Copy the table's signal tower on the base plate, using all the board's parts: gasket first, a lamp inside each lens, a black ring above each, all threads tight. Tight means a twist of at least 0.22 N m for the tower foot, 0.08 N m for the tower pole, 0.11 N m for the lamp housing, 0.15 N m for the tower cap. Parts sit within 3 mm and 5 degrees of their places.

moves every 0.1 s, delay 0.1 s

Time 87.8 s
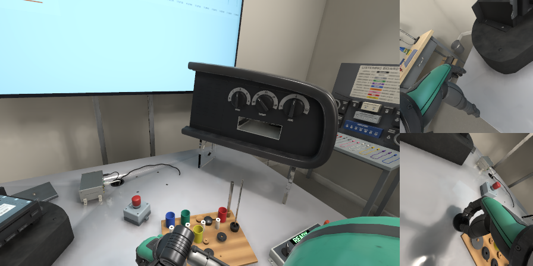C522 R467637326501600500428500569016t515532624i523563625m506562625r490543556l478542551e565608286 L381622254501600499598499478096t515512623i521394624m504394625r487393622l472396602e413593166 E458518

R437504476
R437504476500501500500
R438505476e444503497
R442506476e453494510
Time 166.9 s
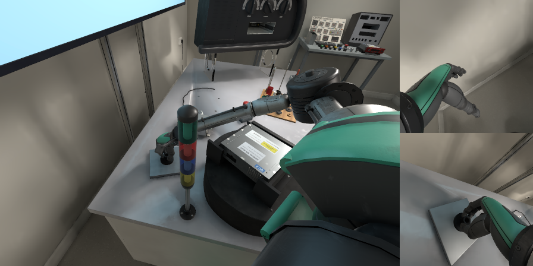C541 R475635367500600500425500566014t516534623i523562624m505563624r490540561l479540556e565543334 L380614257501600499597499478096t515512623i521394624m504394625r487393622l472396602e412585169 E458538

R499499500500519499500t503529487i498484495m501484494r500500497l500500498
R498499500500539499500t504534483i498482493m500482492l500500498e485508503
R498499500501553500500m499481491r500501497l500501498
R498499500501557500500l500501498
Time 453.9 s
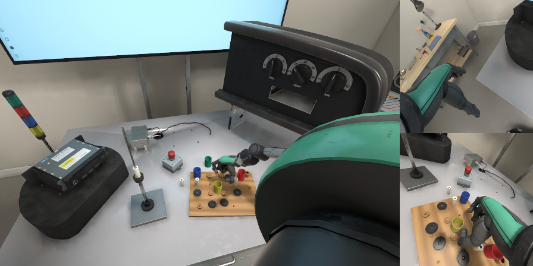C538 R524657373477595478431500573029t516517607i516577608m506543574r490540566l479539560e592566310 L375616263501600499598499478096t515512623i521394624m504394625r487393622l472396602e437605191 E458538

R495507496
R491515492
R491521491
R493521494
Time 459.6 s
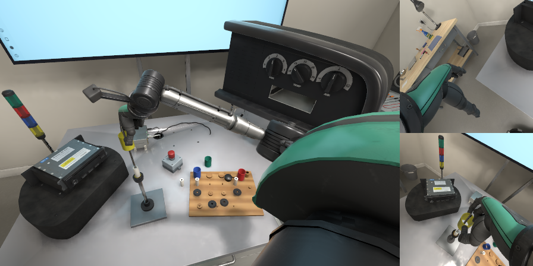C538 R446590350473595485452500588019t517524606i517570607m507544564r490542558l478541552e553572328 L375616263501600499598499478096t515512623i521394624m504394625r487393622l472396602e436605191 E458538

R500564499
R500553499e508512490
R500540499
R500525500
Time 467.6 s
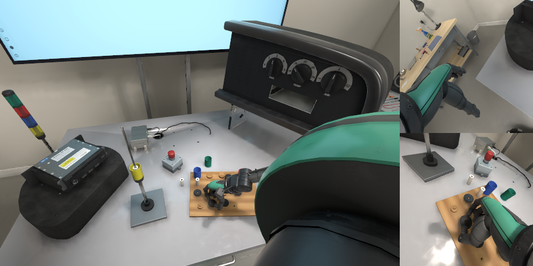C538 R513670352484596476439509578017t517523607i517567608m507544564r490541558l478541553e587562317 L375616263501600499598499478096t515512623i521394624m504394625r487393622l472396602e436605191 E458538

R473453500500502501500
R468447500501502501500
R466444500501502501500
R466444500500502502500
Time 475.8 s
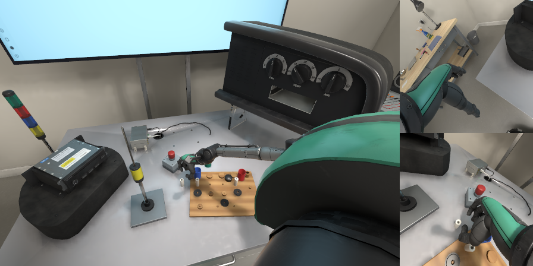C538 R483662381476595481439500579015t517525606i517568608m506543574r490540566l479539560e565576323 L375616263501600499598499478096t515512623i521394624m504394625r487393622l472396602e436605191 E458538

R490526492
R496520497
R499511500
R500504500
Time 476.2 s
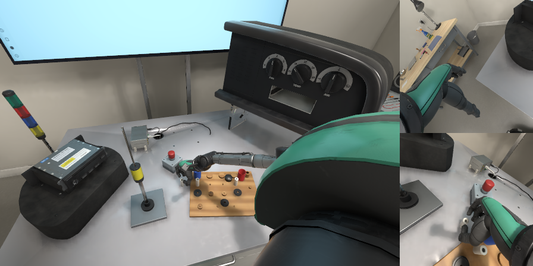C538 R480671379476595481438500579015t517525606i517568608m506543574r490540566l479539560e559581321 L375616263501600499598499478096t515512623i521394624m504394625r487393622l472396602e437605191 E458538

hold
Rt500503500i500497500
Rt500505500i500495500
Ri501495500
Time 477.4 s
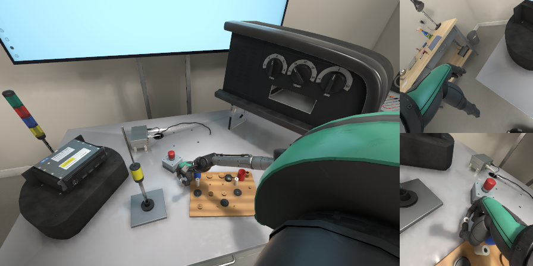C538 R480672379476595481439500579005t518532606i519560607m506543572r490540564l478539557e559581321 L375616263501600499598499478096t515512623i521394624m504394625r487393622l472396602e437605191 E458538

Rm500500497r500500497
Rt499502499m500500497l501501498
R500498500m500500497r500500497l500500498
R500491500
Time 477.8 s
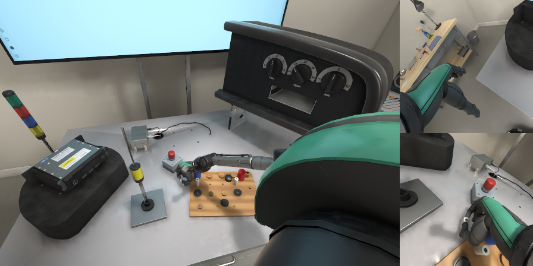C538 R480671379476595481439500579004t518532606i519559609m506544568r490540560l479540554e559581321 L375616263501600499598499478096t515512623i521394624m504394625r487393622l472396602e437605191 E458538

R499480500m500500497r500501498l500501498
R496466497
R492454494
R487444489500501500500i500495497m500501499r500501499
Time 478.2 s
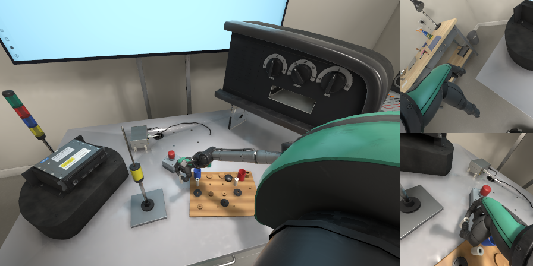C538 R479659378476595481439500579004t518532606i519559609m506544565r490541558l479541553e566574323 L375616263501600499598499478096t515512623i521394624m504394625r487393622l472396602e436605191 E458538

R483438486499502500500
R481436484499503500500
R480436484499503500500
R480436484500503500500
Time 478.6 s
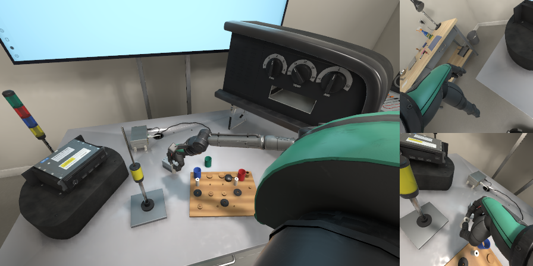C538 R472634372475595482442500581004t518532606i518559608m506545564r490542558l479541553e572566325 L375616263501600499598499478096t515512623i521394624m504394625r487393622l472396602e436605191 E458538

R480436484499503500500e502482508
R481435484499503500500
R481435484499503500500
R482435484499503500500
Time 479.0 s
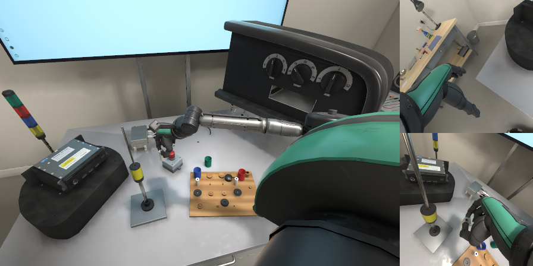C538 R464608365474595484446500584004t518532606i518559608m506545564r490542558l479541553e572560328 L375616263501600499598499478096t515512623i521394624m504394625r487393622l472396602e436605191 E458538

R482435484499503500500
R482435484500503500500
R481435484500503500500
R481436484
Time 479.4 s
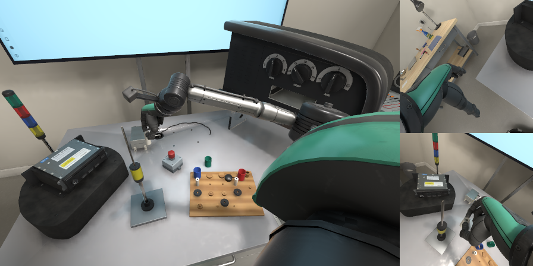C538 R457581359473595485451499587004t518532606i518559608m506545564r490542558l479541553e565557332 L375616263501600499598499478096t515512623i521394624m504394625r487393622l472396602e436605191 E458538

R481441484499502500500e466490513
R482455485e469491510
R485470487500501499500e474493507
R491485492
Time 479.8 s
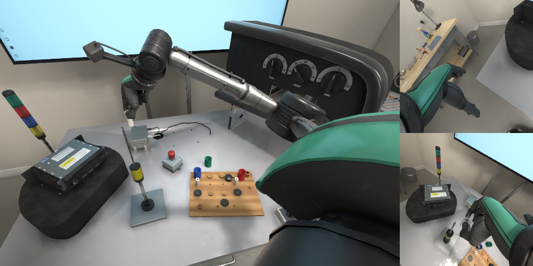C538 R450563353473595485453500588004t518532606i518559608m506545564r490542558l479541553e553555336 L375616263501600499598499478096t515512623i521394624m504394625r487393622l472396602e437605191 E458538

R497495497500500500500
hold
hold
hold
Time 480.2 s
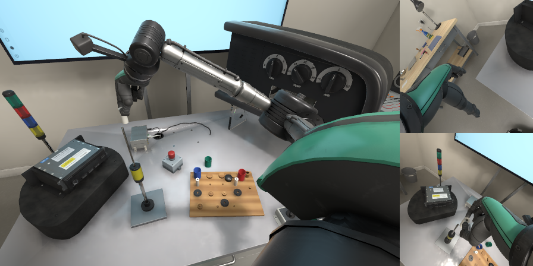C538 R449561352473595485453500588004t518532606i518559608m506545564r490542558l479541553e551554336 L375616263501600499598499478096t515512623i521394624m504394625r487393622l472396602e436605191 E458538

hold
R494502496
R490504494
R491507496
R497508500
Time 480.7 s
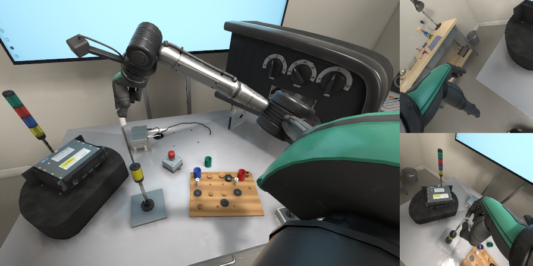C538 R447563350473595485452500588004t518532606i518559608m506545564r490542558l479541553e549555336 L375616263501600499598499478096t515512623i521394624m504394625r487393622l472396602e437605191 E458538

R500509501
R501511501
R500519500
R500529499
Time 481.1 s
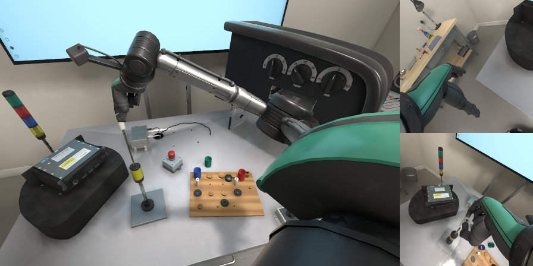C538 R447567351473595485452500588004t518532606i518559608m506545564r490542558l479541553e550557336 L375616263501600499598499478096t515512623i521394624m504394625r487393622l472396602e436605191 E458538

R500542498
R500552499
R500559499
R500559500e510515492
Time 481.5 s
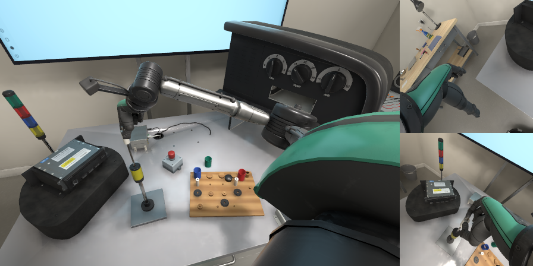C538 R446585351473595485452500588005t518532606i518559608m506545564r490542558l479541553e555564333 L375616263501600499598499478096t515512623i521394624m504394625r487393622l472396602e437605191 E458538

R500549499e507511494
R500536499
R500523500
R500514500
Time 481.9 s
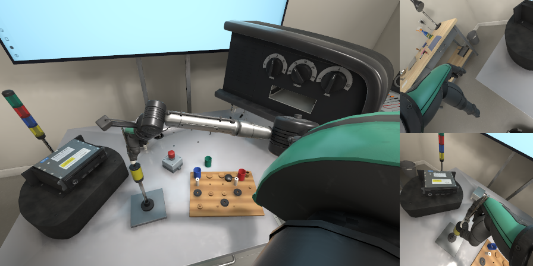C538 R446603350473595485452500588005t518532606i518560608m506545564r490542558l479541553e557567330 L375616263501600499598499478096t515512623i521394624m504394625r487393622l472396602e436605191 E458538

R500506499
R500502499
hold
hold
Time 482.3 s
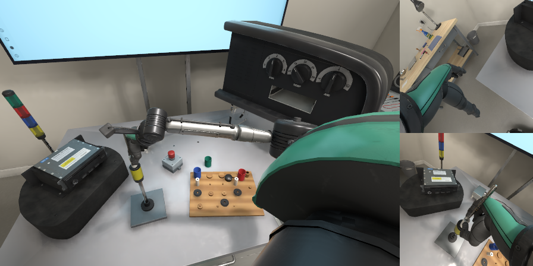C538 R446605350472595486452500588004t518532606i518559608m506545564r490542558l479541553e557568330 L375616263501600499598499478096t515512623i521394624m504394625r487393622l472396602e436605191 E458538

hold
R500501500t499501500i501497499
Rt500500501i500499500
R500500500t500499500i500501500
Rt500498500i500502500
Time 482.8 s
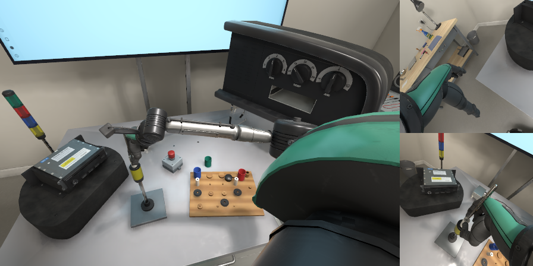C538 R446605351473595486452500588005t518532607i518560608m506545564r490542558l479541553e557568330 L375616263501600499598499478096t515512623i521394624m504394625r487393622l472396602e436605191 E458538

Rt500497501i500503500
R501499501t500500499i500499500
R510496505t500495500i499506499m500500502r500500502l500499501
R519495510t499490499i499511499m500499505l500498503
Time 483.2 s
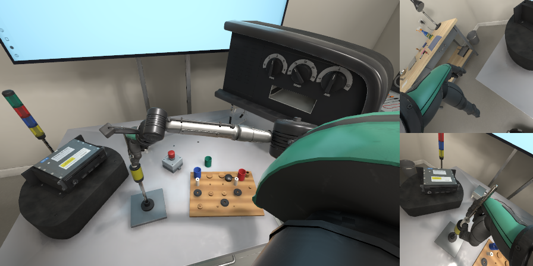C538 R447605351473595485452500588009t518529606i518563608m506545565r490542558l479541553e558567330 L375616263501600499598499478096t515512623i521394624m504394625r487393622l472396602e437605191 E458538

R525503515t497488502i498515500m500500506r500497504l501498503
R527514518500499500500t498491501m500500506r500497504l501498503
R532529524500498500500i499505500m500500504l500500502
R536540529499496500500t500499499m500499503r500500502l500500502
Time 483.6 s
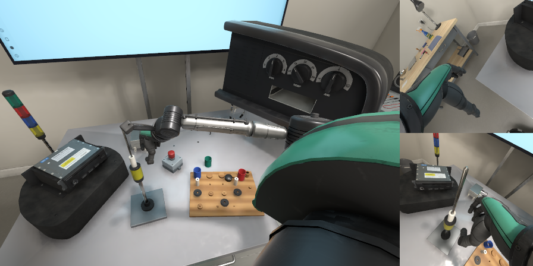C538 R456608357473595485452500588028t516517608i516577608m506544572r491539563l479538556e565564329 L375616263501600499598499478096t515512623i521394624m504394625r487393622l472396602e436605191 E458538

R539545532499496500500t500500499
R540545532500496500500m500500501r500501501l500500502
R541545532500495501500r500501501
R542544532501495501500r500501501
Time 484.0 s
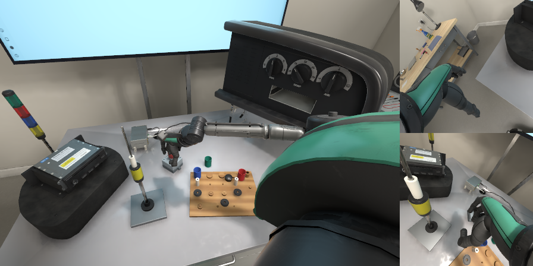C538 R474629371474595482445501584029t516517607i516577608m506543574r491539564l479539559e575561326 L375616263501600499598499478096t515512623i521394624m504394625r487393622l472396602e436605191 E458538

R543543534501496500500r499501501
R543543533500496500500r499500501
R542542533500496500500r500500501
R540540531501496500500
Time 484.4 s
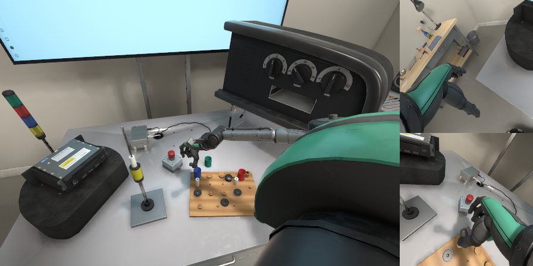C538 R492646385475595481440501580029t516517607i516577608m506543574r490540566l478539559e575564325 L375616263501600499598499478096t515512623i521394624m504394625r487393622l472396602e436605191 E458538

R530533525
R520525516
R510514507
hold
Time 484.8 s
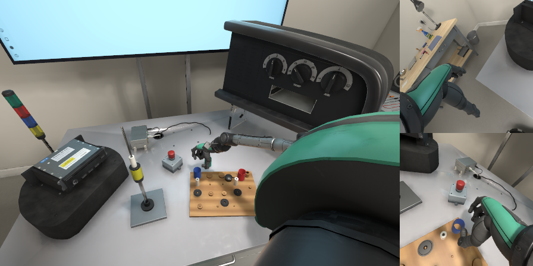C538 R501657393475595481439500579029t516517607i516577608m506543574r490540566l479539559e570572323 L375616263501600499598499478096t515512623i521394624m504394625r487393622l472396602e436605191 E458538

R500500500
hold
R500499500500499500500
hold
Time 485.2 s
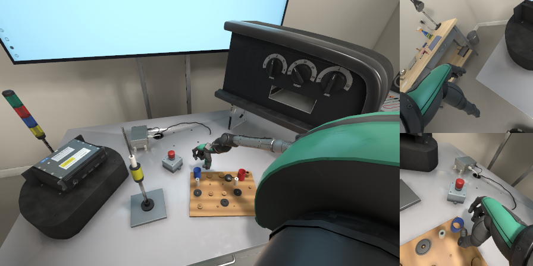C538 R501657393475595481438500579029t516517607i516577608m506543574r490540566l479539559e570572323 L375616263501600499598499478096t515512623i521394624m504394625r487393622l472396602e436605191 E458538

R500500500
hold
R499501499
R495506496
R492513493
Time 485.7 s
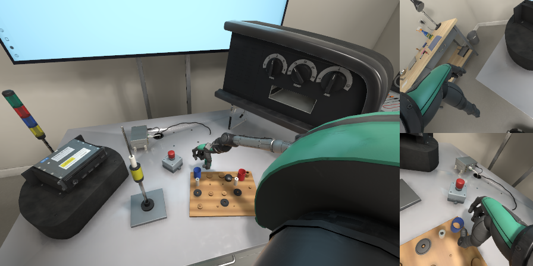C538 R501658393475595481438500578029t516517607i516577608m506543574r490540566l479539559e569572323 L375616263501600499598499478096t515512623i521394624m504394625r487393622l472396602e436605191 E458538

R492519493
R494522494
R497518496
R499513498
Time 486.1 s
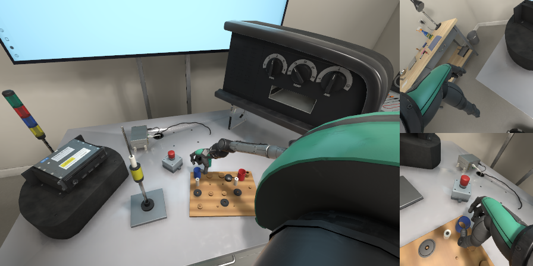C538 R498665390475595480438500578029t516517607i516577608m506543574r490540566l479539559e565577321 L375616263501600499598499478096t515512623i521394624m504394625r487393622l472396602e436605191 E458538

R501506500
hold
hold
R500500500t500502500i500497500
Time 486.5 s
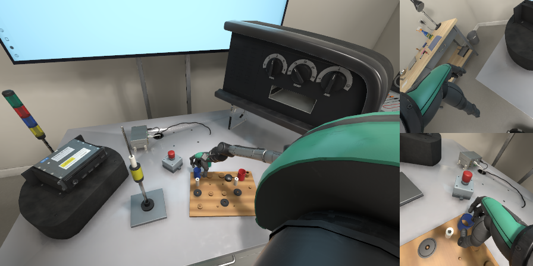C538 R498668390475595481438500578029t516517607i516577608m506543574r490540566l479539559e564578321 L375616263501600499598499478096t515512623i521394624m504394625r487393622l472396602e436605191 E458538

Rt501508500i501492500
Ri500496500
Rt500503499i500498499m500500499r500500499l500501499
Rt500502499i500498499m500500497r500500497l501500497
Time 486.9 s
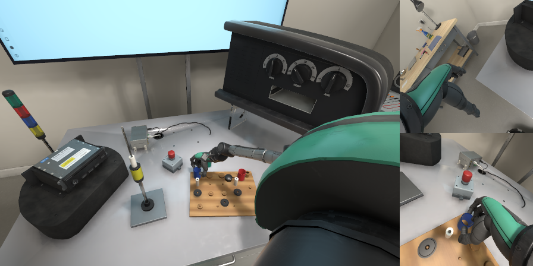C538 R498668390475595481438500578020t516523607i517572608m506544574r490540566l478539559e564579321 L375616263501600499598499478096t515512623i521394624m504394625r487393622l472396602e436605191 E458538

Rl501501497
Rt501502499i501497499m500500497r500500497
Rt501503499i501496499m500500497r500500497l500500498
Rm500500497r500500497l500500498
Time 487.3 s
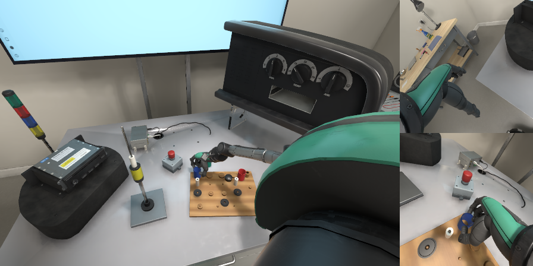C538 R498668390475595481438500578019t517524606i517571607m506544570r490540562l479540556e564579321 L375616263501600499598499478096t515512623i521394624m504394625r487393622l472396602e436605191 E458538

Rt500503500m500500497r500500497l500500498
Rm500500497r500501498l500501498
R500498500t500504499m500500497
R500491500m500501498r499501499l500501499e506490505
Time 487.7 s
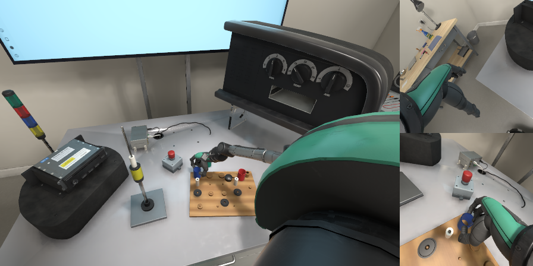C538 R498668390475595481438500578018t517524606i517571607m506544566r491541559l479540553e564578321 L375616263501600499598499478096t515512623i521394624m504394625r487393622l472396602e436605191 E458538

R498481500e512483507
R493470496500501500500e518476508
R486462489i500496499r500501499
R481453484500502500500
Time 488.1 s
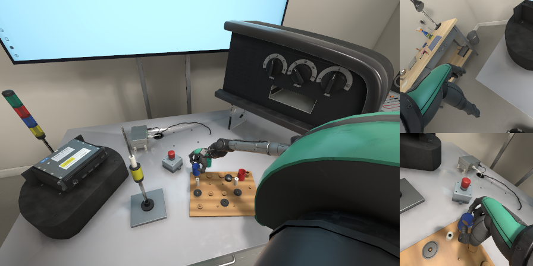C538 R495657388475595481439500579019t517524606i517571607m506545565r490541558l478541553e570569324 L375616263501600499598499478096t515512623i521394624m504394625r487393622l472396602e436605191 E458538

R477447480500503500500
R475443479499503500500
R474443479499503500500
R475442480499503500500
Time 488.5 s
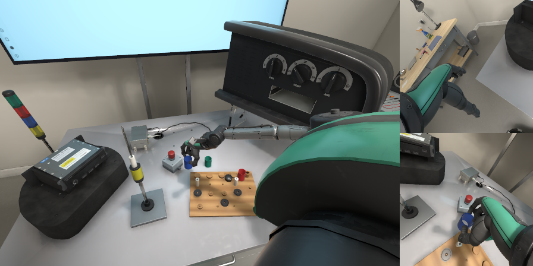C538 R486635380475595482442500581019t517524606i517571607m506545565r490542558l478541553e578557326 L375616263501600499598499478096t515512623i521394624m504394625r487393622l472396602e436605191 E458538

R475442480499503500500
R476442480499503500500
R476442480499503500500
R476442481500503500500
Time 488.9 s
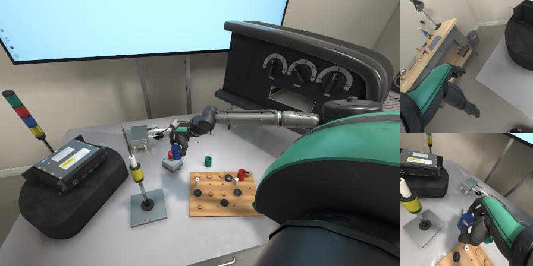C538 R476612371474595483446500584019t517524606i517571607m506545565r490542558l478541553e580551326 L375616263501600499598499478096t515512623i521394624m504394625r487393622l472396602e436605191 E458538

R476442481500503500500
R476442481
R476442482499502500500
R475442482499502500500
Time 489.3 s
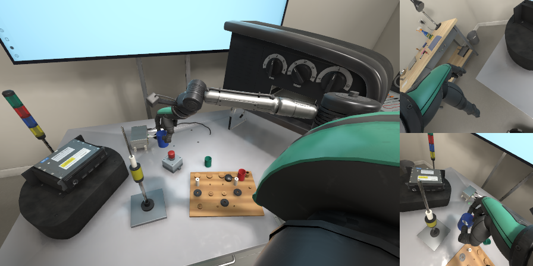C538 R467588364473595485449500586019t517524606i517571607m506545565r490542558l478541553e575550329 L375616263501600499598499478096t515512623i521394624m504394625r487393622l472396602e436605191 E458538

R475443482500502500500
R474445482500502500500e465496515
R474449482500502500500
R477461484
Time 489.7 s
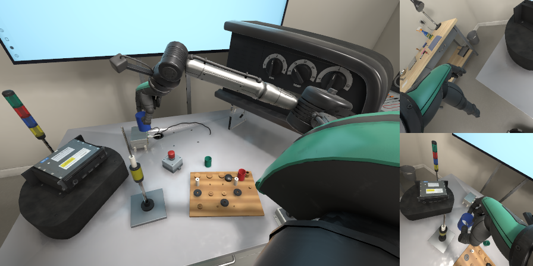C538 R456566356473595485452500588019t517524606i517571607m506545565r490542558l478541553e562549335 L375616263501600499598499478096t515512623i521394624m504394625r487393622l472396602e436605191 E458538

R482475487
R490489493
hold
R500500500
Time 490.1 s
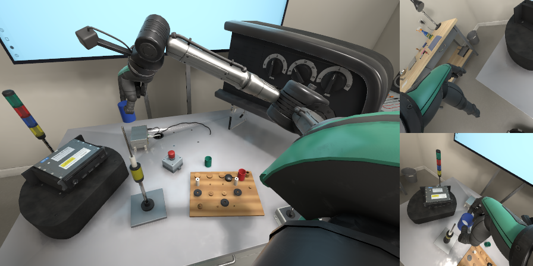C538 R452559353473595485452500588019t517524606i517571607m506545565r490542558l478541553e555549337 L375616263501600499598499478096t515512623i521394624m504394625r487393622l472396602e437605191 E458538

hold
hold
hold
R491503495
R484508491
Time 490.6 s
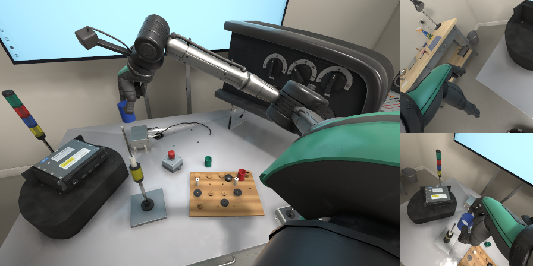C538 R451559353473595485452500588019t517524606i517571607m506545565r490542558l478541553e554549337 L375616263501600499598499478096t515512623i521394624m504394625r487393622l472396602e436605191 E458538

R485519491
R492530495
R498543497
R500552498
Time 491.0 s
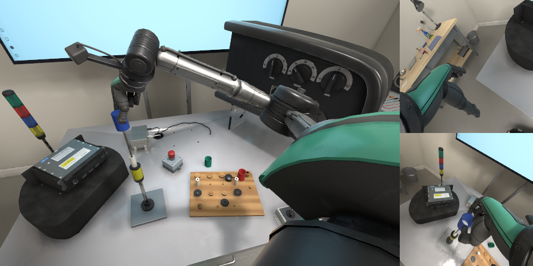C538 R446568350473595485452500588019t517524606i517571607m506545565r490542558l478541553e553554336 L375616263501600499598499478096t515512623i521394624m504394625r487393622l472396602e437605191 E458538

R501560499
R500562499e510516492
R500554499
R500541499
